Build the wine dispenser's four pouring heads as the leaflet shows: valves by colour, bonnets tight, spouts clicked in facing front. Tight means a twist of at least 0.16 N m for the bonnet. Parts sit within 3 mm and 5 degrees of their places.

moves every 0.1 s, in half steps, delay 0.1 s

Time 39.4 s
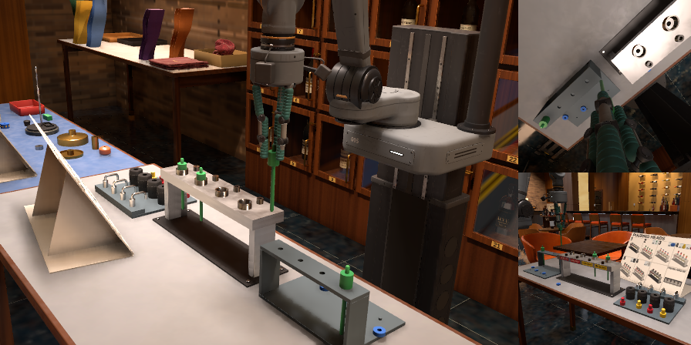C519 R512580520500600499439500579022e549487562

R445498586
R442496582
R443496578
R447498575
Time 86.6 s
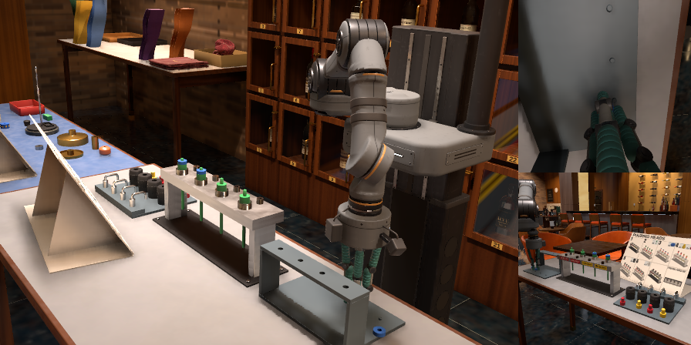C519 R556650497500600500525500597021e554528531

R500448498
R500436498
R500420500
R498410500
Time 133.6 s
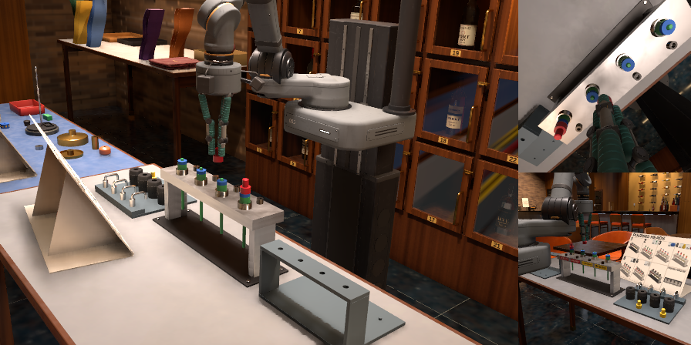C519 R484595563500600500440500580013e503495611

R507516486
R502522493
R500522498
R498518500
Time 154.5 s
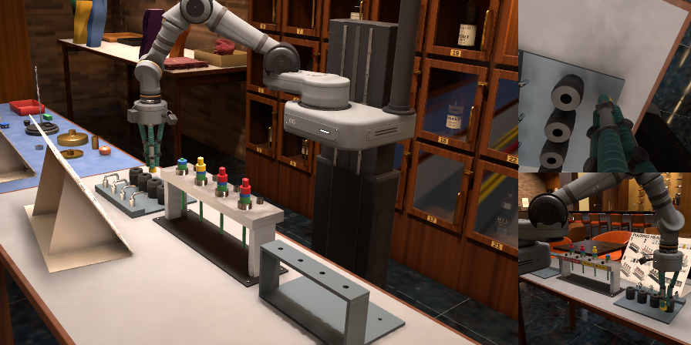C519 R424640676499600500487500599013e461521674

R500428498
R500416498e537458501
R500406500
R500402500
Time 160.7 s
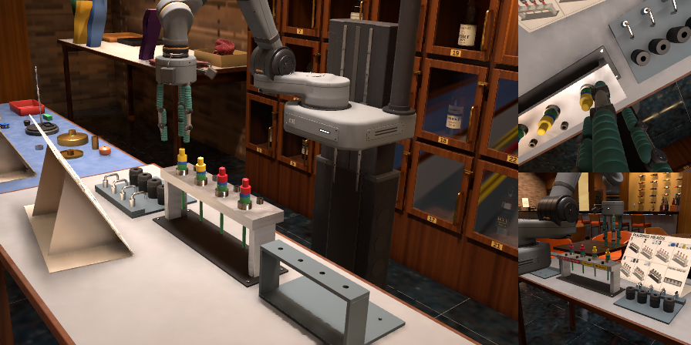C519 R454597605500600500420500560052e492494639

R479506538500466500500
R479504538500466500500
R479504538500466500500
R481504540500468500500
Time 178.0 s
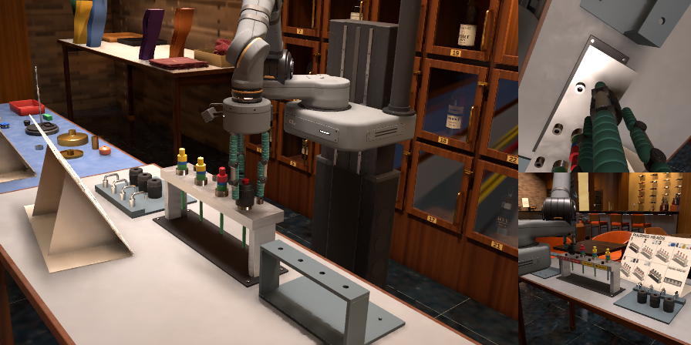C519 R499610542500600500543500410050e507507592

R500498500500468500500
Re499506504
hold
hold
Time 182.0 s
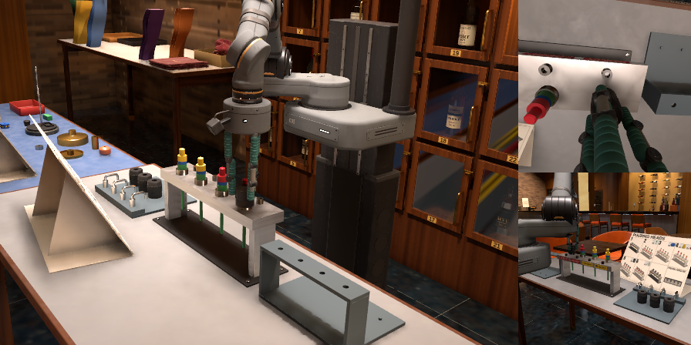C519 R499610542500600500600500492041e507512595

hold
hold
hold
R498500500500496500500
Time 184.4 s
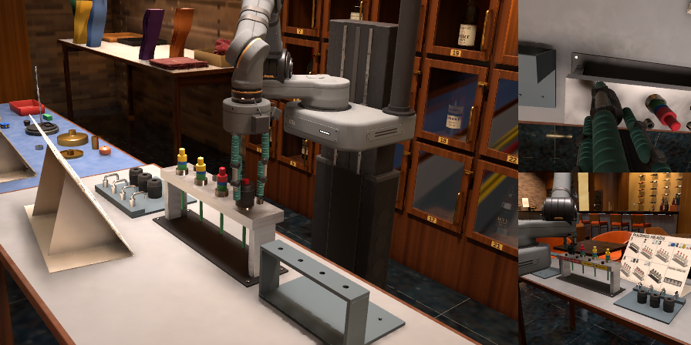C519 R499610542500600500400500494050e507508594

R500500500500398500500
R500500500502398500500
R500500500502398500500e500504498
R500500500500396500500e499504502
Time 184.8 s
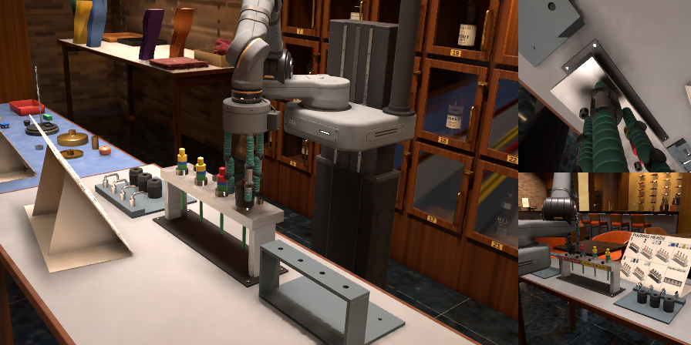C519 R499610542500600500433500426050e507507593

R500500500500396500500
R500500500500398500500
R500502500500398500500
R500500500500402500500
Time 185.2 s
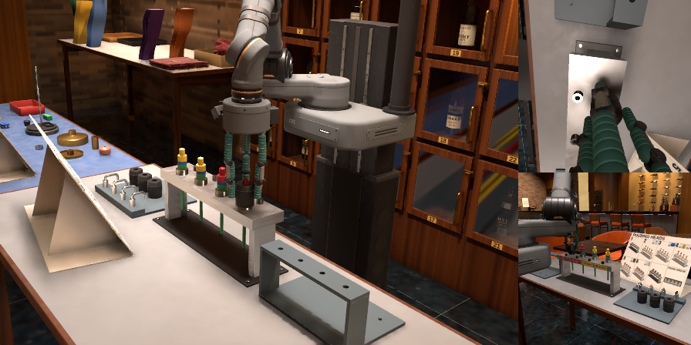C519 R499610542500600500506500400050e507507593

R500500502500418500500
R502500500500442500489
R502500500500468500500
hold
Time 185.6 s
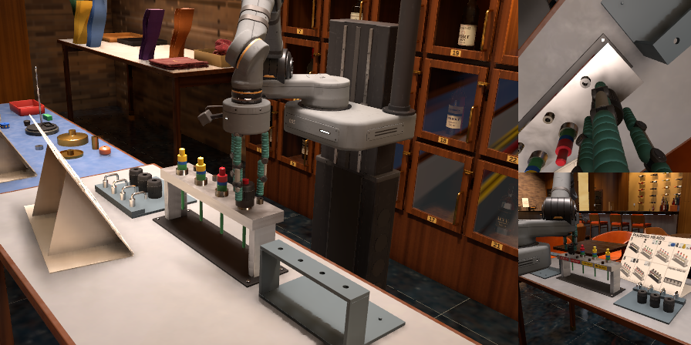C519 R499610542500600500562500422050e507507592

hold
hold
hold
hold
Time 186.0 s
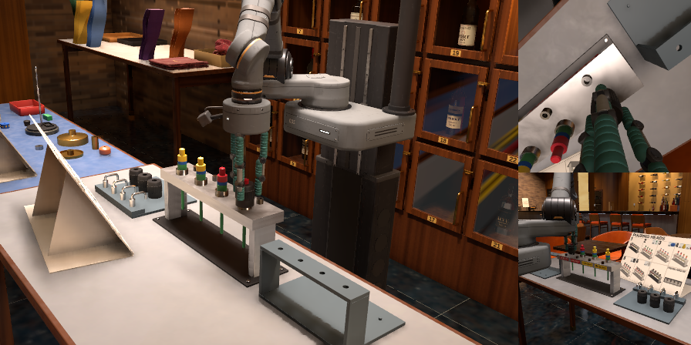C519 R499610542500600500566500425042e507507592

R500500500500500500496
R500500500500504500500
R502500500500522500500
R502500500500546500500
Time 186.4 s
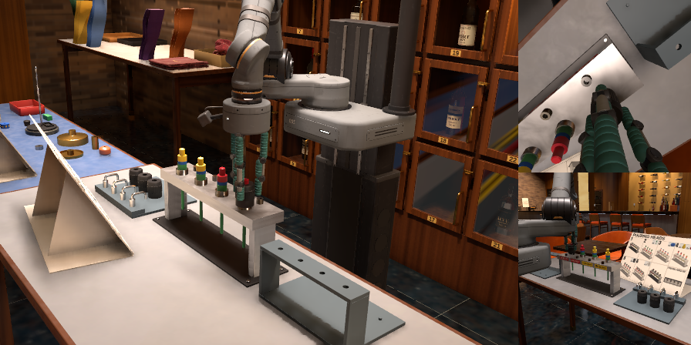C519 R499610542500600500560500420041e507507592

R502500500500572500500
R500500500500592500500e499506504
R500500500500600500500e499508502
R500500500500602500500e499504502
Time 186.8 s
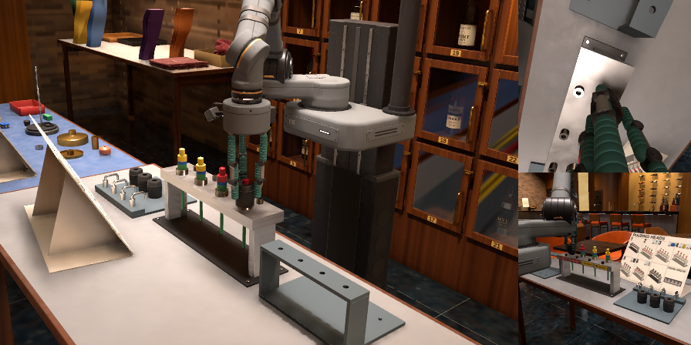C519 R499610542500600500510500400041e507507593

R500500500500602500500e499502502
R502500500500602500500
R502500500500604500500
R500500500500604500500
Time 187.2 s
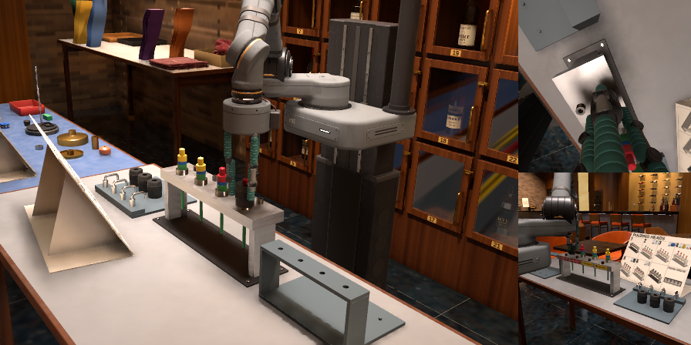C519 R499610542500600500436500423041e507508593

R500500500500602500500
R502500500500602500500
R501500498500602500500
R501500498500602500500e500508502
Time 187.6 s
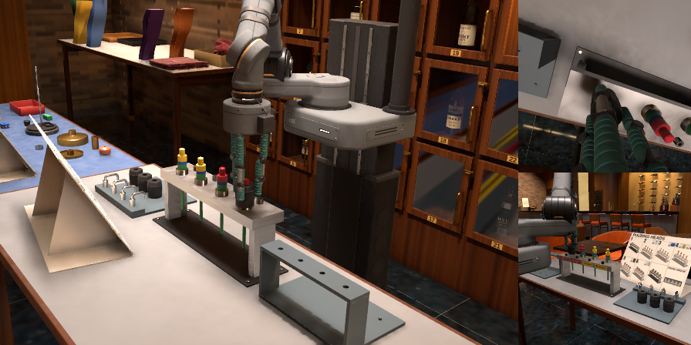C519 R499611542500600500400500490041e507508593

R501500498500602500500e500510502
R501500498500604500500e500506502
R501500498500604500500
R500500498500604500500
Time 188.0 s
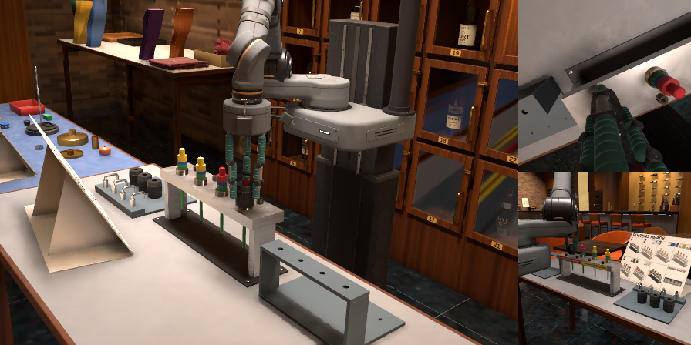C519 R499611542500600500423500564041e507509594

R500498498500602500500
R501498498500602500500
R502498500500604500500
R502498500500602500500
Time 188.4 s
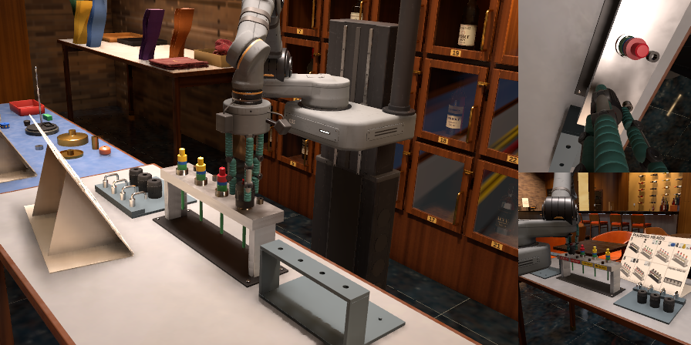C519 R499611542500600500491500600041e507510594

R502498500500602500500e500508506
R502498500500602500500
R502498500500604500500
R502498500500604500500
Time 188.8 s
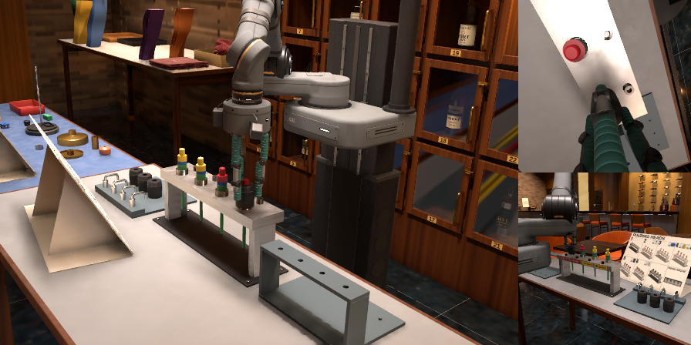C519 R499611542500600500564500577041e507511594

R502498500500602500500
R502498500500600500500
R502500500500582500500
R500500498500558500500
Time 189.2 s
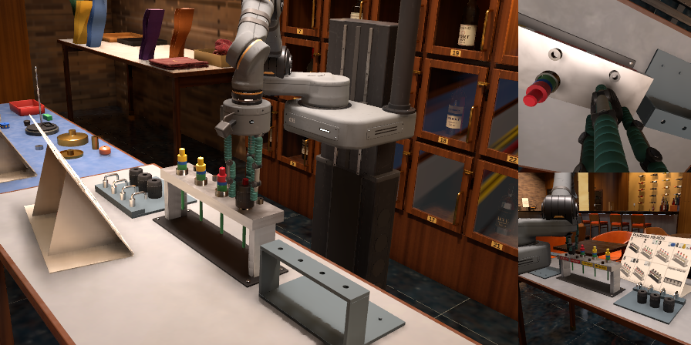C519 R499611542500600500600500507041e507512595

R500498498500530500500
R500498498500510500500
hold
hold
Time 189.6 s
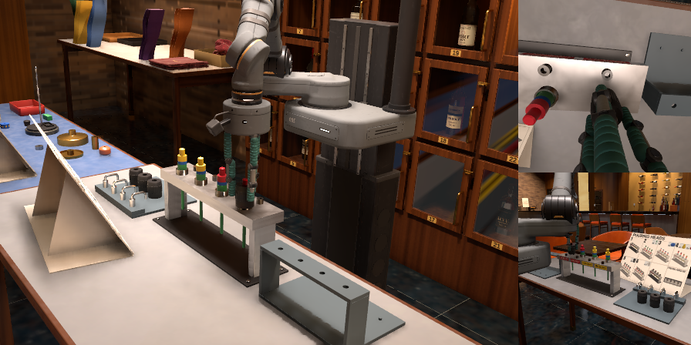C519 R499611542500600500600500492041e507512595

R500500498500500500514
R500500498500500500509
hold
R500500502500498500500
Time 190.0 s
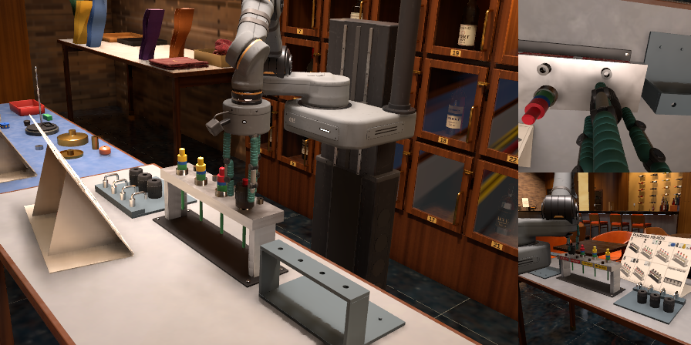C519 R499611542500600500600500492051e507512595

R500500502500488500500
R500500502500468500500
R498500500500440500500
R498500500500416500500
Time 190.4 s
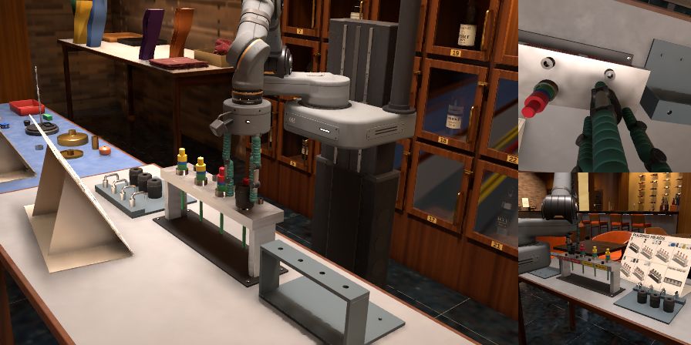C519 R499611542500600500599500510050e507512595

R500500500500402500500e500502500
R500500500500398500500
R500500500500398500500
R500500498500396500500
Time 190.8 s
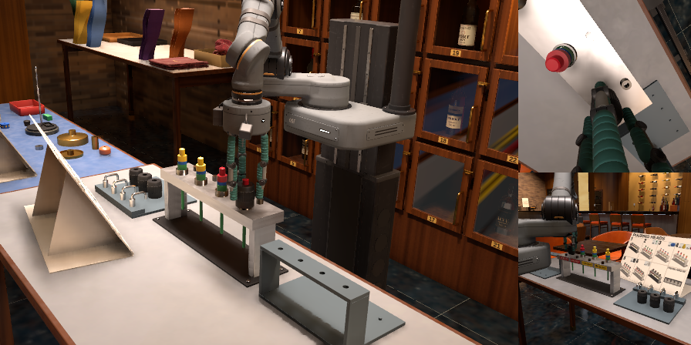C519 R499611542500600500559500581050e507511595

R501502498500396500500
R500502500500398500500
R500500502500398500500
R498498500500396500500
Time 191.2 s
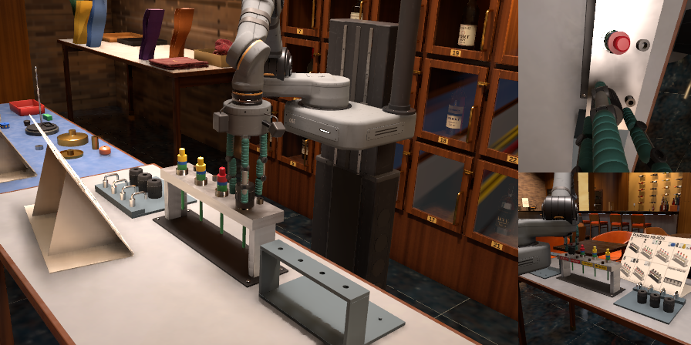C519 R499611542500600500494500600050e507510594

R498500500500398500500
R500500500500398500500e500502500
R500500500500398500500e500502502
R500500502500398500500
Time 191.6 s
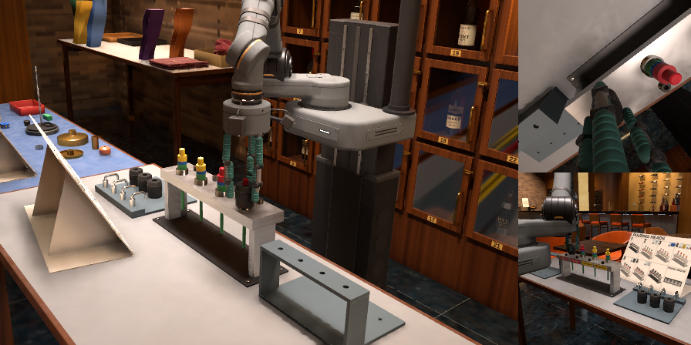C519 R499611542500600500419500559050e507509594

R500500500500398500500
R500498500500398500500
R500498500500398502500
R500500500500396502500
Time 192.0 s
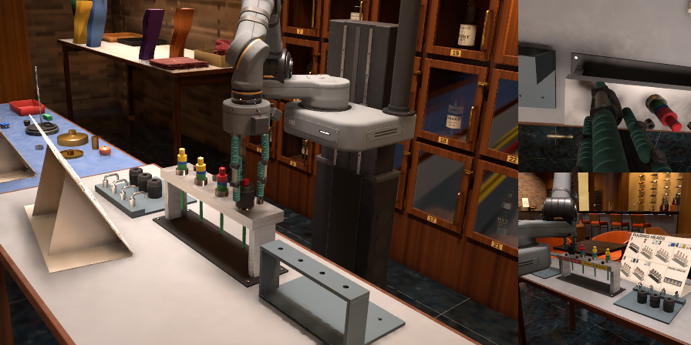C519 R499611542500600499401500485050e507508594

R500502500502396500500
R500500500502398500500
R502500500500398500500
R502500500500398500500
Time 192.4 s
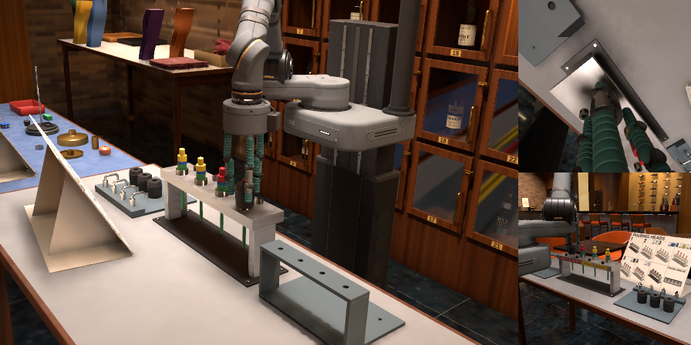C519 R499611542500600500434500425050e507508593

R500500500500398500500
R500500500500398500500
R500500500500398500500e499504502
R500500500500396500500
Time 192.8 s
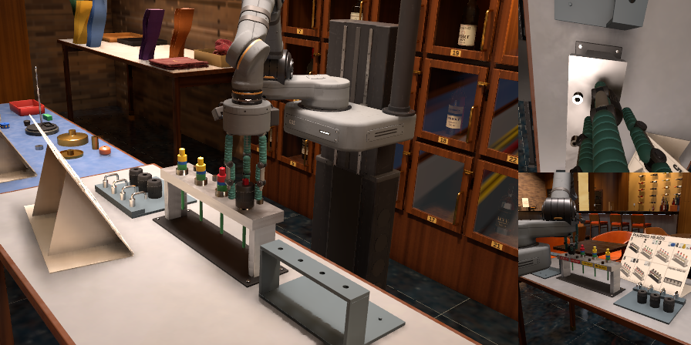C519 R499611542500600500506500400050e507507592

R500500500500408500500
R500502500500430500500
R500500500500456500488
R500500500500482500500
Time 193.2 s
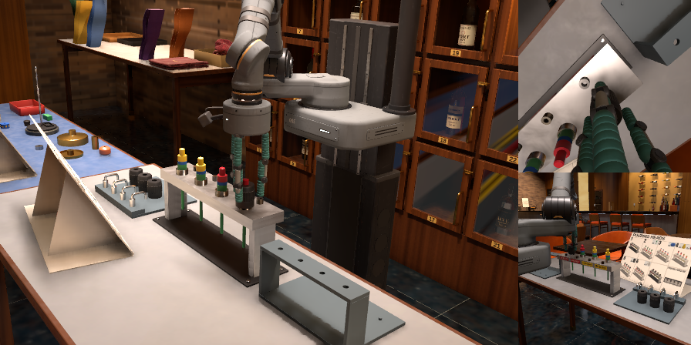C519 R499611542500600500563500422050e507507592

hold
R500500500
hold
hold
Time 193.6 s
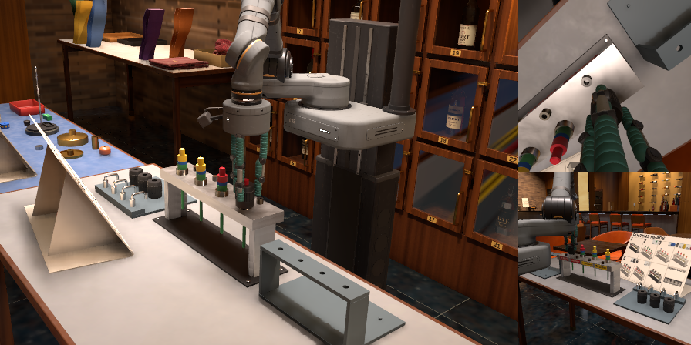C519 R499611542500600500566500425041e507507592

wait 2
R502500500500512500500
R500500500500532500500
R500500498500558500500
R501500498500584500500
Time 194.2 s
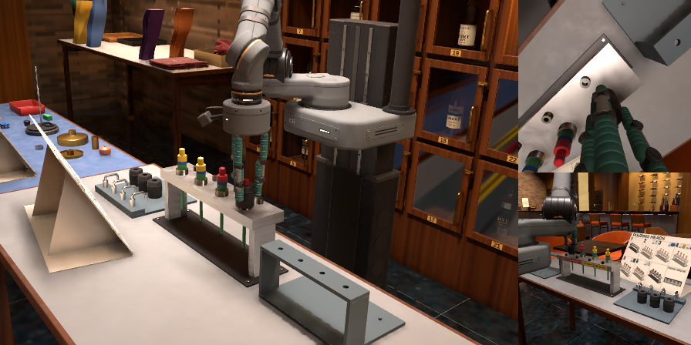C519 R499611542500600500552500415041e507507592

R501500498500600500500
R500500498500604500500
R500500500500604500500e499508504
R500500500500602500500
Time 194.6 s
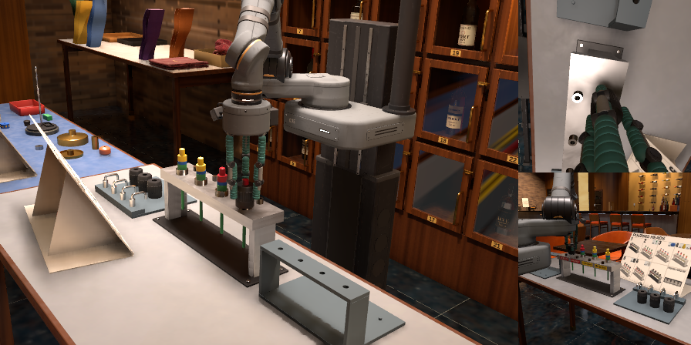C519 R499611542500600500490500400041e507507592

R500500500500602500500
R500500500500602500500
R500502500500602500500
R500502500500604500500
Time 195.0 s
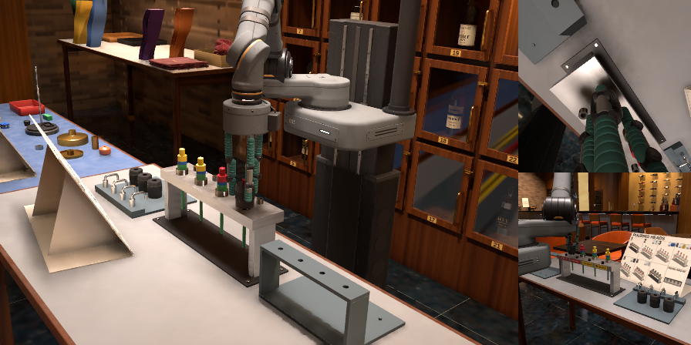C519 R499611542500600500417500444041e507508593

R500502498500604500500
R500502498500604500500e499508504
R500500498500604500500
R500500500500602500500
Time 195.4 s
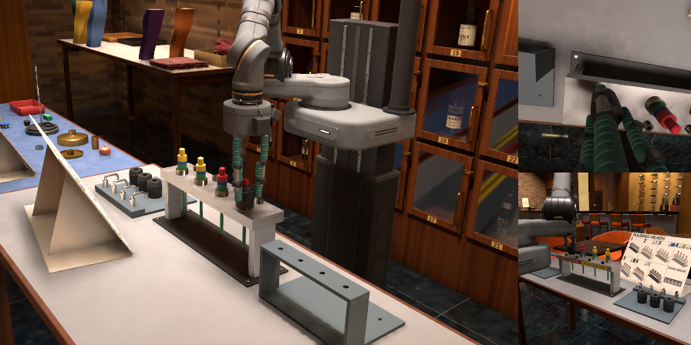C519 R499611542500600500400500510041e507509593

R500500500500604500500
R500502500500608500500
R500502500498606499500
R500502500498606499500
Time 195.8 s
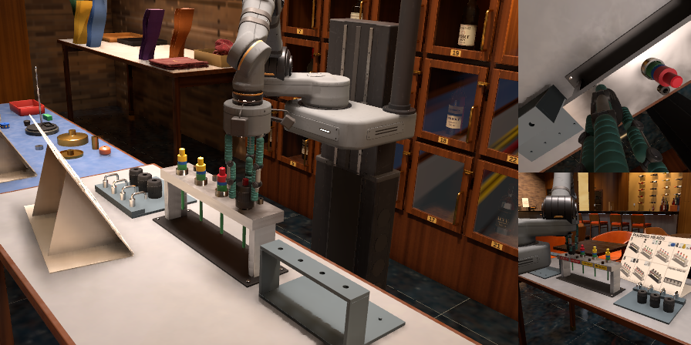C519 R499611542499600501442499582043e507510593

R500502500500608500495
R502500500500608500507e501508504
R500500498500608500504e500510506
R500500500500610500500
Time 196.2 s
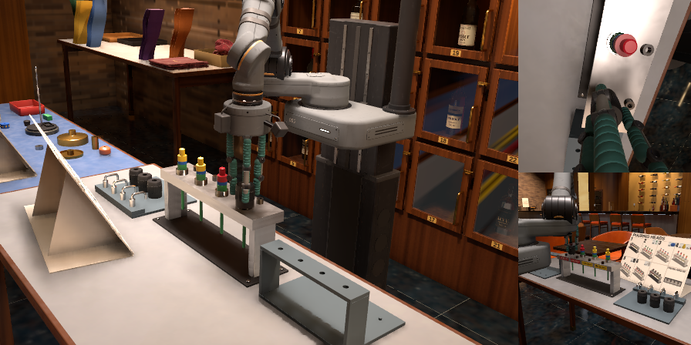C519 R499611542500600500507500600042e507510594

R500500500498604500507
R500500500500610498505
R500500500500608500500
R500500500500608500500
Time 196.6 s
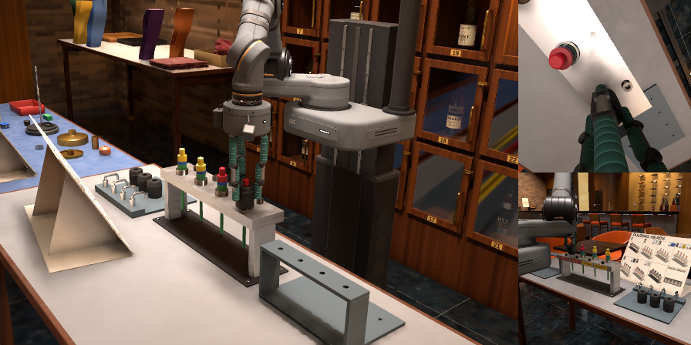C519 R499611542500600500576500565042e507511595

R500502500500596500500
R500502500500572498500
R502502500501550498500
hold
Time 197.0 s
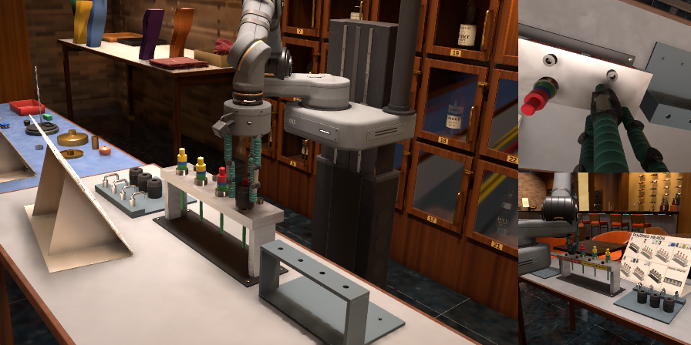C519 R499611542500600499600500499042e507512595

hold
hold
R500500500500500500514
R502500500500500500509
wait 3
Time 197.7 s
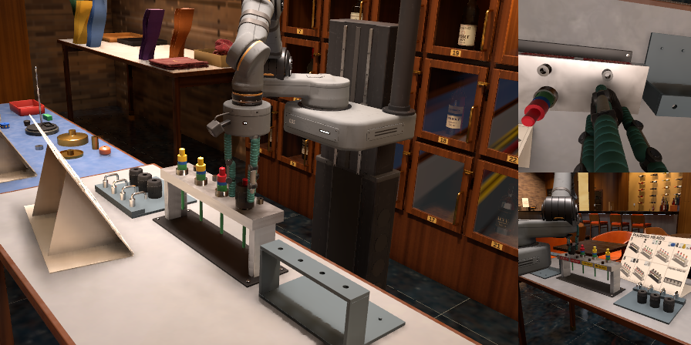C519 R499611542500600500600500493041e507512595

hold
hold
hold
R498500500500492500500
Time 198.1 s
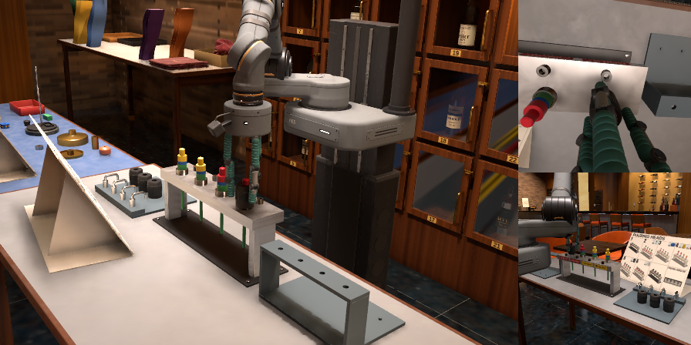C519 R500611542500600500600500493050e507512595

R498502499500474500500
R500502498500452500500
R500500500500430500500
R500498500500418500500e500502502
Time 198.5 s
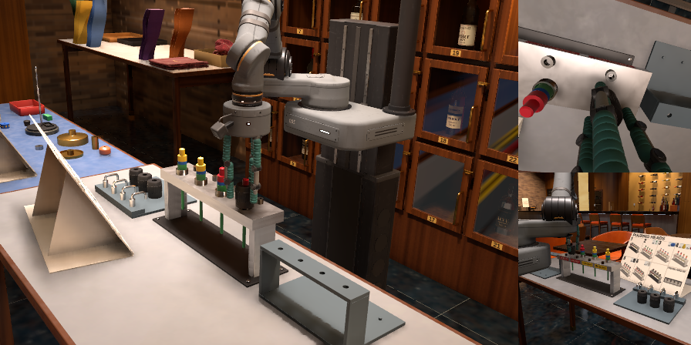C519 R499612542500600500598500520050e507511594

R500498500500416500500
R500500500500416500500
R500500500500414500500
R500500502500424500500
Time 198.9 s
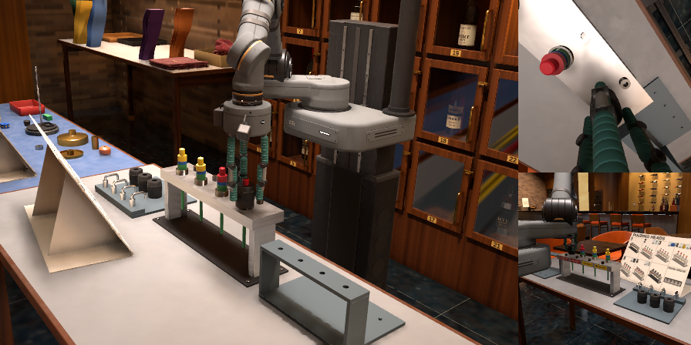C519 R499611542500600500572500569050e507512594

R500500500500444500500
R498500500500466500483
R498500500500484500500
R500500500
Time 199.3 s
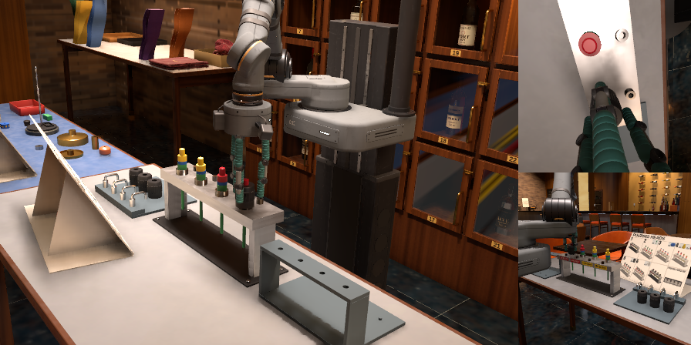C519 R499611542500600500535500594050e507511594

hold
hold
hold
hold
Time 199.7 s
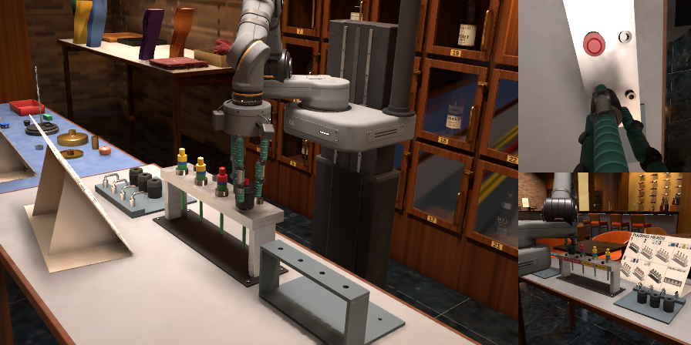C519 R499611542500600500533500594041e507511594

R500500500500502500490
hold
hold
R502500500500506500500
